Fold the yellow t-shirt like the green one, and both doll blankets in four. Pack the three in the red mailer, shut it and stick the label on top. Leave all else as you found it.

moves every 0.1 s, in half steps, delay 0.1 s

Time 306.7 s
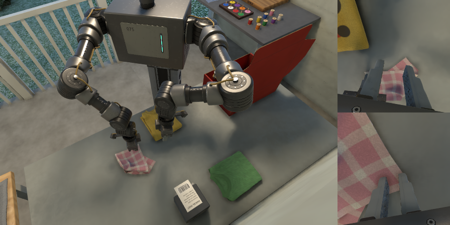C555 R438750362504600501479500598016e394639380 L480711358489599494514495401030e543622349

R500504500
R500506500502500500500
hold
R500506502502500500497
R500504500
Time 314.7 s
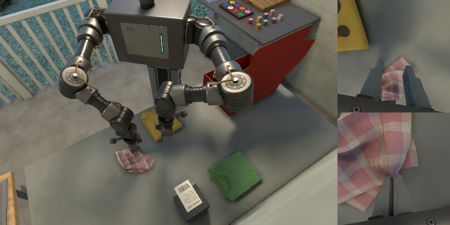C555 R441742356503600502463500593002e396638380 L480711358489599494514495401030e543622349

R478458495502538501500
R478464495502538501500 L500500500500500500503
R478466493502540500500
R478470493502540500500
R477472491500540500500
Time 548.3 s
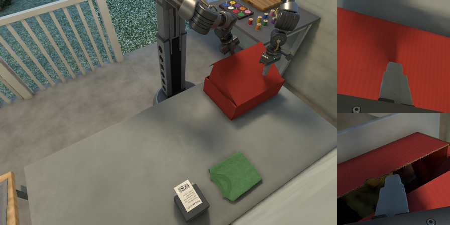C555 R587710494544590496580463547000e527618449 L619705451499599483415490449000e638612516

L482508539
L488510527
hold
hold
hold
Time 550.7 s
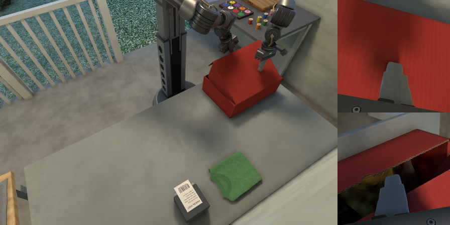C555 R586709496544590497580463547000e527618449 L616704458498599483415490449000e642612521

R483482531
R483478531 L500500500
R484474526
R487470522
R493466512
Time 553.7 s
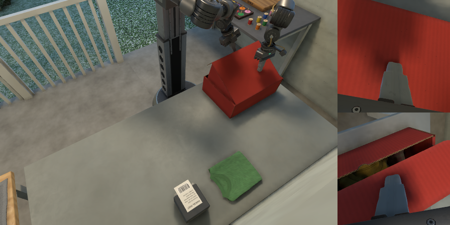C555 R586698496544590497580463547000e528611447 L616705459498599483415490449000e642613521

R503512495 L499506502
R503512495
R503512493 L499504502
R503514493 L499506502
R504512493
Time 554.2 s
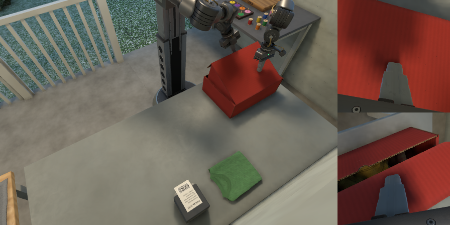C555 R586701495544590497580463547000e527613448 L616706459498599483415490449000e642613521

R503512493 L499504502
R503512493 L499504502
R503514493 L499506502
R504512493 L499506502
R504512493 L499506502
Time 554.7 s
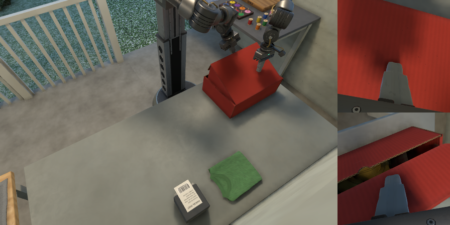C555 R587704494544590497580463547000e526615447 L615707459498599483415490449000e642614521

R504512493
R504512493 L499504502
R504512493 L499504502
R504512493 L499504502
R504508493 L499504502
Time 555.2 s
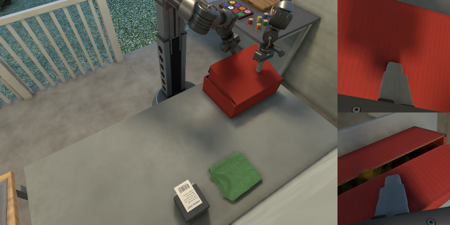C555 R587707494544590497580463547000e526617448 L615708460499599483415490449000e642614521

hold
R501502496
hold
hold
hold
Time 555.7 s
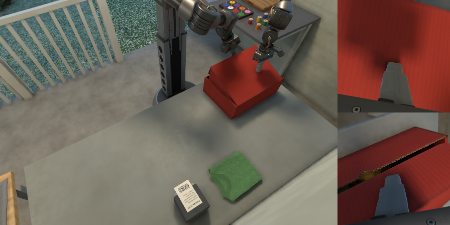C555 R588708493544590497580463547000e525618448 L615708460498599483415490449000e642615522

hold
R501500498 L500502500
L500504500
R501498498 L498506500
R503498495
R503500495 L498504500
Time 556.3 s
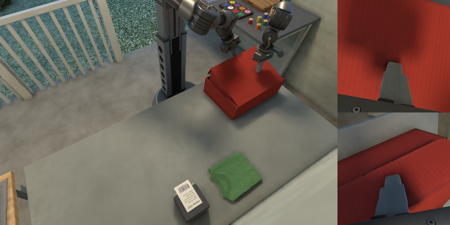C555 R588708493544590497580463547000e525618448 L615709460498599483415490449000e642615522

R504502493
R504502493
R506502490
R506502490 L499504502
R506502490
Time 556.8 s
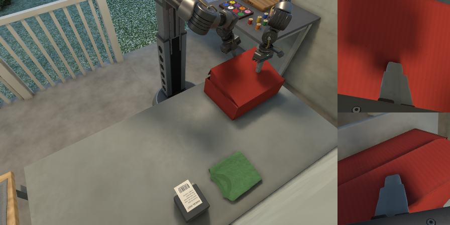C555 R588708492543590497580463547000e525618447 L615709460499599483415490449000e642615522

L500504502
hold
hold
hold
hold
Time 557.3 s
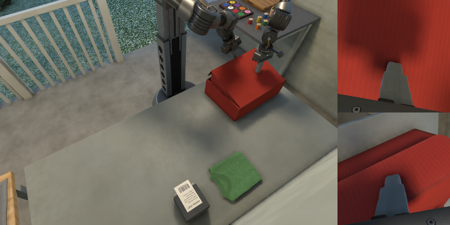C555 R589708491543590497580463547000e525618447 L615709460498599483415490449000e642615522

R500490500500504500507e506488501
R500478500502508500512
R499466502506512499500
R497462505508516500525
R497470507511520502500
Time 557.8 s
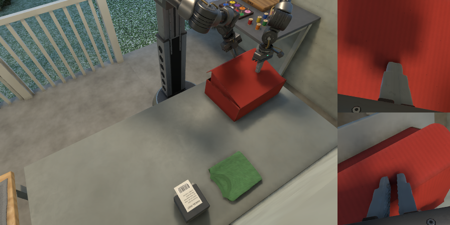C555 R588703492544590497583461541019e526615447 L615709460498599483415490449000e642615522

R499482504513522501514
R502492500515526501500
R501496498515528501515
R501496496515530501500
R501496498515528501515
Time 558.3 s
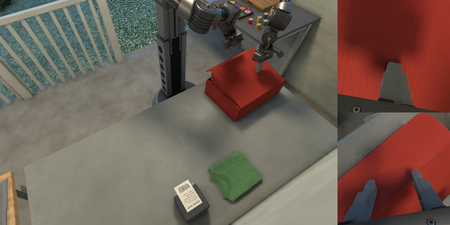C555 R588700492542591498589459518054e525615446 L615709460498599483415490449000e642615522

R503498495515528501500
R505498495515528501515
R505498495515528501500
R503500495515528501505
R503508495516528500500e491512498
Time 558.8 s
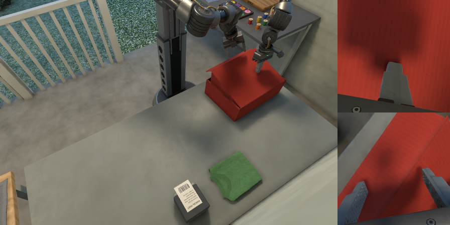C555 R589699491541591499591459491087e523618445 L615709460498599483415490449000e642615522

R501518496515528501500
R501528496513524501500
R501534496511520502500
R503530495
R501524498502504500506
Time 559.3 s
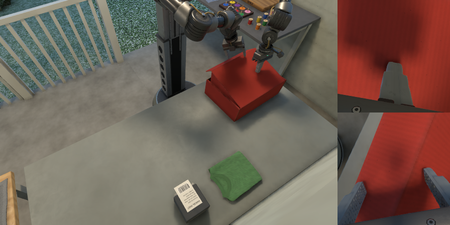C555 R590705489540592501587462467087e521623445 L615709460498599483415490449000e642615522

R500514500
R500506500
R500502500500500500497
hold
hold
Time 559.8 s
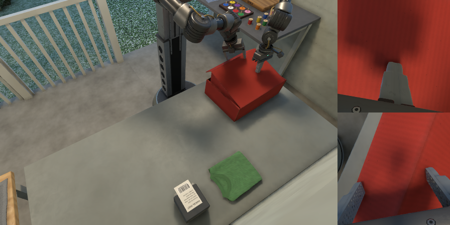C555 R590707489540592501586462467090e520626446 L615710460498599483415490449000e642615522

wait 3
R501500498 L502488491498498499500
R501500498501500498500 L505474478495498495500
R501496498 L510462463492498492500
R500490498 L513462452489496490500
R500488498 L514476443489496490500
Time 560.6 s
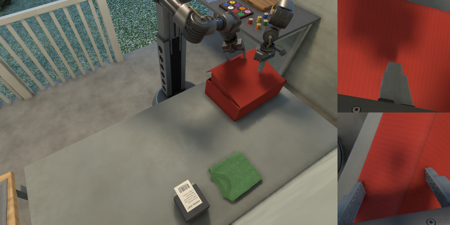C555 R590707489541591502586462466090e519626445 L616704456502598479415491448000e641613520

R500488500 L517492439489496490500
R500488500 L518506434492498492500
R500486500 L519514432492498492500
R500488500 L517518430492498492500
R500488500 L517522430492496492500
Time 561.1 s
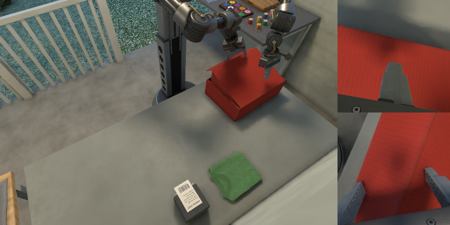C555 R590704489541591502586462466090e520624445 L621704440510596472416493447000e635613513

R500488500 L516524435492498492500
R500486500 L515530443492498494500
R500488500 L513540450
R502488500 L512552456
R500488498 L508560472498500499500
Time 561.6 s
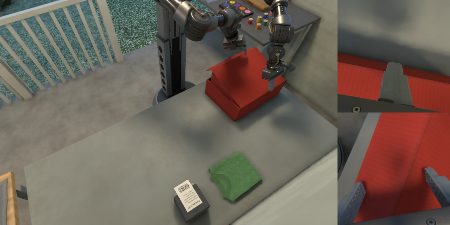C555 R590701489541591502586462466090e520622444 L624712425515594468416494445000e621618503

R500488498 L503562487
R500490500 L498554500
R502492501 L495540505
L499522504
L499510502
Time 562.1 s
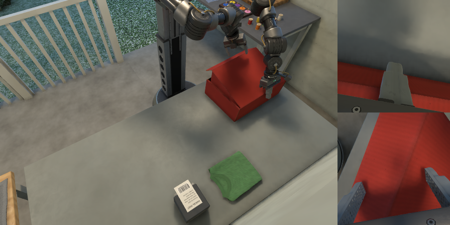C555 R590698489541591502586462466090e520621444 L625724422515593467416494445000e606629499

hold
hold
hold
R499502502 L500500502
R497502505 L499500504502500500500
R494504508499500502500 L497500507502500501500
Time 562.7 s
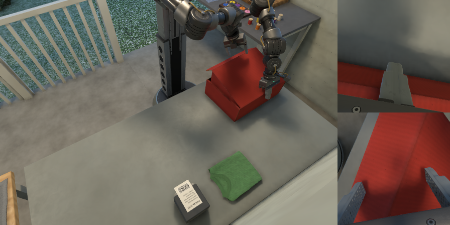C555 R590699489541591502586462466090e520621444 L625725423515593467416494445000e605630499

R494504510 L494498508504502501500
R494504510 L494500510
R494504510 L494500508502502501500
R492506510 L494500510503500503500
R492506510 L492502510505500503500
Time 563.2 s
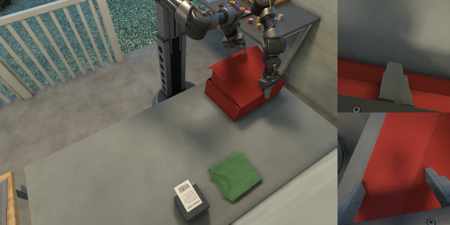C555 R589700491540592501586462467090e521622445 L624725424514594469416495446000e607629499

R494504512 L492502510505500503500
R494504512 L492502510
R493506512 L494500510502502501500
R492506510 L496500509502502501500
R494506510 L496500507503502503500
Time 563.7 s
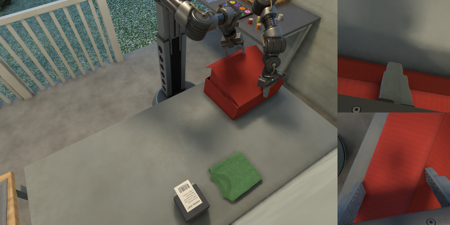C555 R587701493540591501586462467090e521623446 L622725426512595472416495446000e608628500

R494506510 L494500508505500503500
R494506510 L492500510
R494506510 L492500510504502501500
R495506505 L494500512505502503500
R497508505e502500501 L494500510
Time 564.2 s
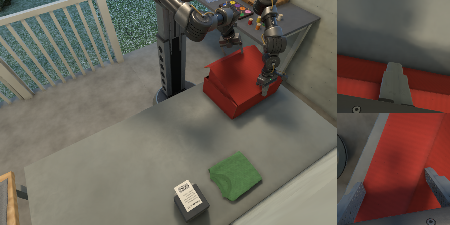C555 R586702495540591501586462467090e521625447 L621725429510596475415495447000e609628500

L494500510502500501500
L495500505
R500502500
hold
R498500500
hold
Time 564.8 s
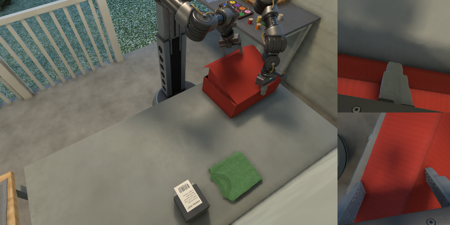C555 R585703496540591501586462467090e522625447 L620725430509597477415495447000e610627500

hold
R500500500
R501500498
R505498495501498498500
R506496490
R506498490
R507500488
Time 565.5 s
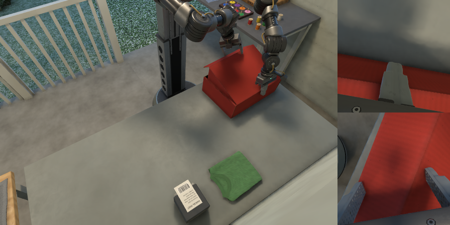C555 R586703495541591502586462467090e521625446 L620725430509597477415495447000e610627500

R507500488
R507500488
R507500488
R507500488
R507500488
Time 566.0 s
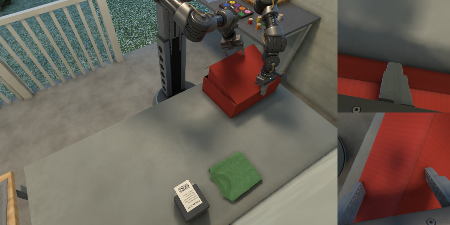C555 R588703492541591502586462467090e520624445 L620725430509597477415495447000e610627500

R507500488
R507498488
R507498488
R506498490
R504500493
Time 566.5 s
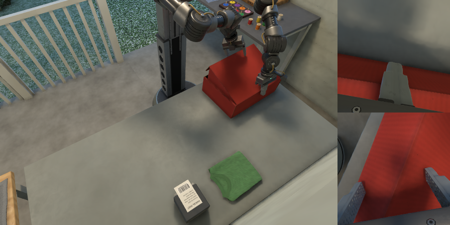C555 R589703490541591502586462467090e520624444 L620725430509597477415495447000e610627500

hold
hold
hold
R503502495
R506502490498500500500
R507504488498502500500
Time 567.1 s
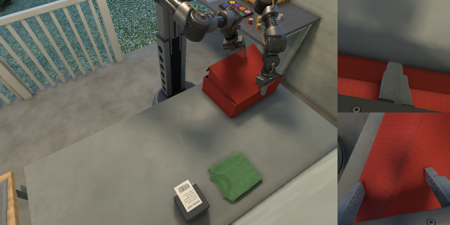C555 R590703489541591502586462467091e520623444 L620725430509597477415495447000e610628500

R507504488
R508506490
R507506488
R507506488
R507506488
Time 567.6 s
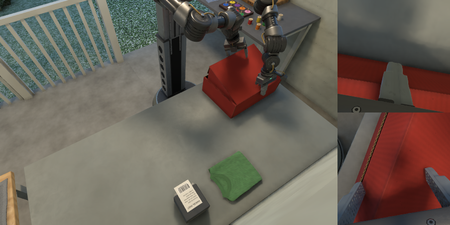C555 R591704487540592502586463466091e520623445 L620725430509597477415495447000e610628500

R506508490
R506508490
R506506490
hold
hold
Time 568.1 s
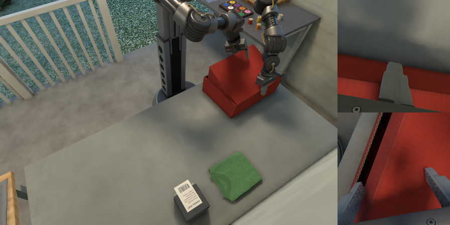C555 R592705485540592502586463466091e520624445 L620725430509597477415495447000e610628500

hold
R503504495
R503508495495498497500
R503510497
R501512498
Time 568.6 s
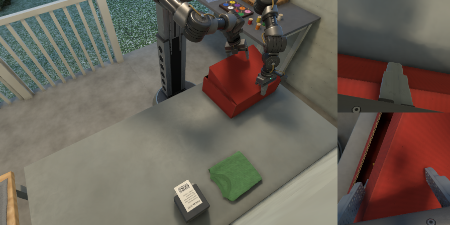C555 R593706485540591502586462467091e520624445 L620725430509597477415495447000e610628500

R500512500
R500514500
R500514500
R500514500
R498512500
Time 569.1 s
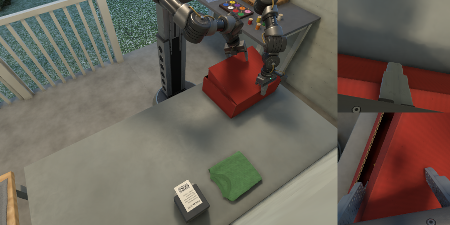C555 R592708486541591501586462467091e520626445 L620725430509597477415495447000e610628500

R499512502
R498514500
R498514500
R500512500
R500510500
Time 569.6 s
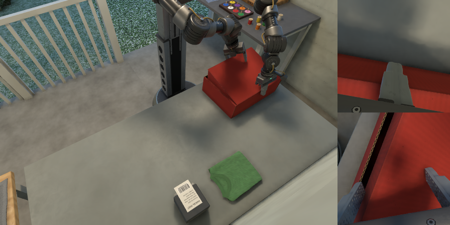C555 R592711486541591501586462467090e519628446 L620725430509597477415495447000e610628500

R500508500
R500506500
hold
hold
hold
R500502500501504498505
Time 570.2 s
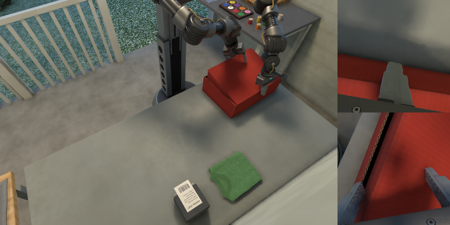C555 R592713487541591501586462467091e519629447 L620725430509597477415495447000e610628500

R501500504506514499500e498504500
R504500507508522498505
R507498511510526498500
R505498513512526499503
R506500515512526499500
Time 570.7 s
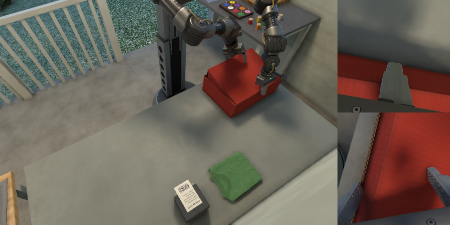C555 R592712488541591501580464452100e519631447 L620725430509597477415495447000e610627500

R503502514510524500500
R502506510508518500500
R502508508506512501500
R501512506
R499514504502504500500
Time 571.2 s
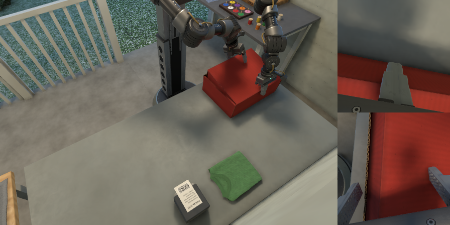C555 R593713490541591501571468437100e518635449 L620725430509597477415495447000e610627500

R499514504
R499514504
R499514502
R499514502
R499514502
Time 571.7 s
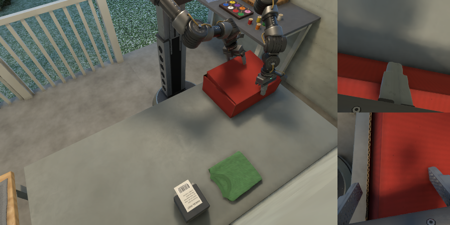C555 R593717491542591501570468436100e518637450 L620725430509597477415495447000e610627500

R499512502
R499512502
R499514502
R499514502
R499514502
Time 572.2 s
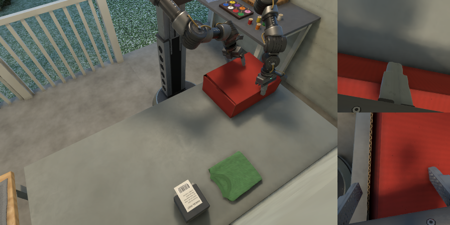C555 R593720491542591501570468436100e517639451 L620725430509597477415495447000e610627500

R499512502
R499512502
R500510500
R500510500
R500508500
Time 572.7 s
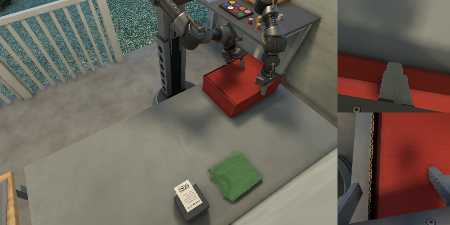C555 R592723491542591501570468436100e517640452 L620725430509597477415495447000e610627500

R500508500e505496503
R500510500
R500510500
R500508500
hold
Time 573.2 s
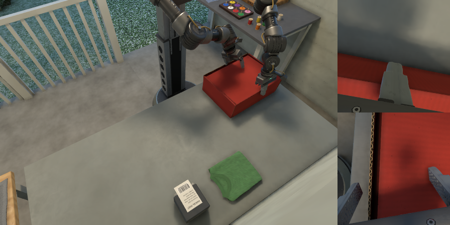C555 R592724491542591501570468437100e517640453 L620725430509597477415495447000e610627500

hold
R499484502500500502497 L501482498
R497462505 L503464495
R497434503498500500497 L505442495
R491418496496502499497 L502436500
R479408480494504499500e502450467 L500432508
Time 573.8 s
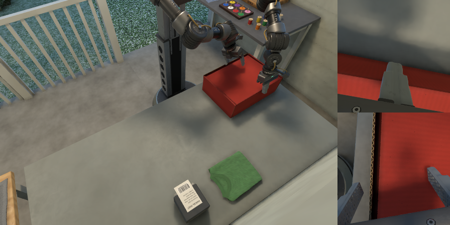C555 R592718492542591500570468437097e518638451 L620719430509597477415495447000e614623501

R467410465491506498497e494444458 L499440521500502502500
R456424451491506498500 L499452529
R450446446489506498497 L499468531500500502500
R447466438489506498500 L497482531499500504500
R447480438489506496497 L497490530496500507500e542490531
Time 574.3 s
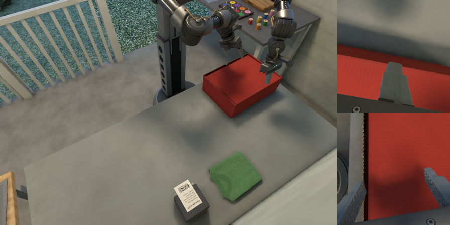C555 R584698483544590492567462436088e515626441 L620706434509597476415495448000e626614506

R445488433489506496500 L497494531496500509500
R442490429489506496497 L498496533496500509500
R441490423489508498500 L498498533496500509500
R439492422489508498497 L498498533494500510500
R438494418489506496500e421484459 L498496535494500512500
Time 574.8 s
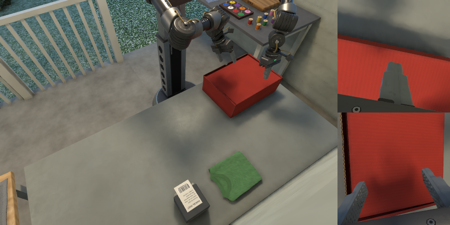C555 R570694466546587482562454437082e501623431 L619704442502596473416487448000e637613515

R435494416489506496497 L498498535494500512500
R435494415489506496500 L498498533494500510500
R437494416489506496497 L496498534494500510500
R437496416489506496500 L496498534496500509500
R437498416489506496497 L497498531496500509500
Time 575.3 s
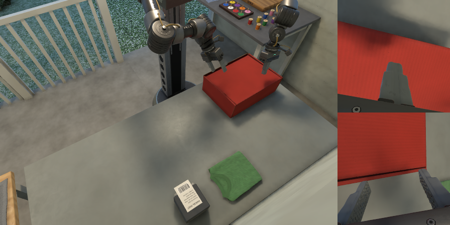C555 R554693446547584471557446438073e479621422 L619703451494595468417478449000e645615526

R438500420489506496500 L497498530496500507500
R441500421489508496497e398496495 L497498530496500507500
R441498421489508496500e402494500 L496500528496500507500
R441502421489508496497e401496507 L496500528
R441506423489506496500e400502513 L496500528497500505500
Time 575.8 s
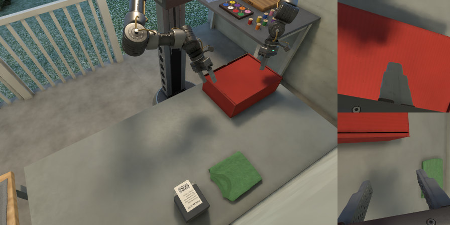C555 R539693425547579460552439440067e453620419 L618703458488593465419470450000e651616536

R441506421486506495497e408502519 L496498526497500505500
R440506419486506495500e417502521 L496500526497500505500
R443508421486506495497e427500521 L495498524497500505500
R445510421488508494500 L495500524497500505500
R445512424489508496497 L495500524497500505500
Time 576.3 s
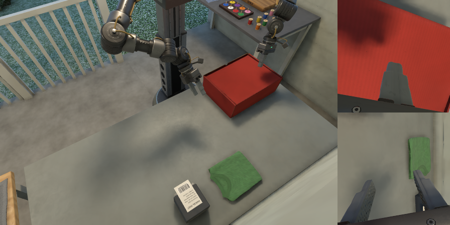C555 R525694405547573450547432444058e431620423 L617703465485591462420466450000e654617543

R455510439491506496500 L496502519497500505500
R467508454491504498497 L497500513
R480504474
R494500491498500499497 L499500502
R500500500
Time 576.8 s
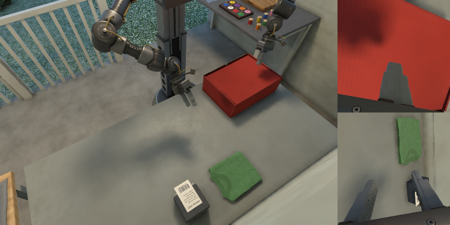C555 R515696391546568442543427447052e422620427 L616703469482590460421463451000e655618548

R500500502500500500496
hold
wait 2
L500498500
hold
Re500500498 Le502500500
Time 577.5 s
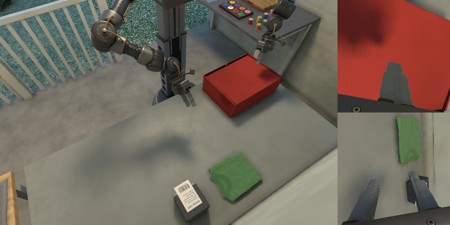C555 R514696391546568442543426447045e422620427 L616703469482590461421463451000e655618548

Re499502496 Le502504501
Re497506497 Le504506501
hold
Re496508499 Le504506501
Re496510499 Le504510501
